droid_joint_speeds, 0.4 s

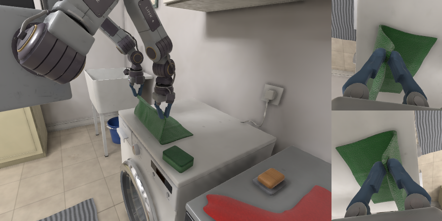R joints 141 -9 -3 118 -9 -21 -69, 366 -203 124, 4 -1 -100, -97 23 -4, 4. L joints 130 -12 22 90 12 -37 -88, 428 64 125, 3 -1 -100, 97 -23 3, 4. Torso joints 533. Base. Camera -42 -631 399, 64 66 -40, 73 -68 5

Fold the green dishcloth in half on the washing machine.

[-0.51, 0.06, -0.09, -0.54, 0.05, 0.09, -0.03, 0.92, -0.56, -0.14, -0.21, -0.73, -0.03, -0.01, -0.06, 1.00, 0.000, 0.000, 0.000, 0.000]
